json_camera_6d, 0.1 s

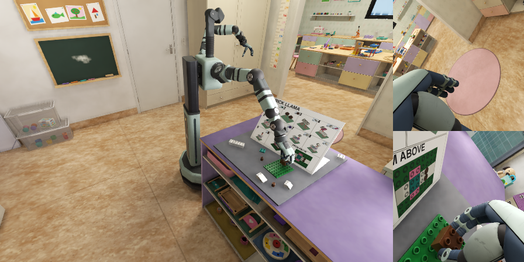R 483 160 1002, 3 84 55, 44 48 -76, 26, tips 12 19 104, 19 57 105, 4 57 105, -9 36 47. L 485 -717 1750, 3 84 55, -96 17 -22, 81, tips 13 10 103, 18 -89 104, 3 -89 105, -11 -90 102. Base. Camera 752, -3 -84 -55
{"right": {"position": [0.483, 0.160, 1.002], "rotation": [0.895, -0.263, 0.360, 0.445, 0.479, -0.757], "gripper": 0.026, "thumb": [0.012, 0.019, 0.104], "index": [0.019, 0.057, 0.105], "middle": [0.004, 0.057, 0.105], "ring": [-0.009, 0.036, 0.047]}, "left": {"position": [0.485, -0.717, 1.750], "rotation": [0.275, 0.521, -0.808, -0.961, 0.172, -0.217], "gripper": 0.081, "thumb": [0.013, 0.010, 0.103], "index": [0.018, -0.089, 0.104], "middle": [0.003, -0.089, 0.105], "ring": [-0.011, -0.090, 0.102]}, "base": [0.000, 0.000, 0.000]}

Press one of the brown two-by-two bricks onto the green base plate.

{"right": {"position": [0.481, 0.166, 1.006], "rotation": [0.895, -0.277, 0.350, 0.445, 0.483, -0.755], "gripper": 0.011, "thumb": [0.014, 0.044, 0.096], "index": [0.018, 0.044, 0.101], "middle": [0.004, 0.045, 0.100], "ring": [-0.009, 0.037, 0.047]}, "left": {"position": [0.485, -0.717, 1.750], "rotation": [0.275, 0.521, -0.808, -0.961, 0.172, -0.216], "gripper": 0.081, "thumb": [0.013, 0.010, 0.103], "index": [0.018, -0.089, 0.104], "middle": [0.003, -0.089, 0.105], "ring": [-0.011, -0.090, 0.102]}, "base": [0.000, 0.000, 0.000]}
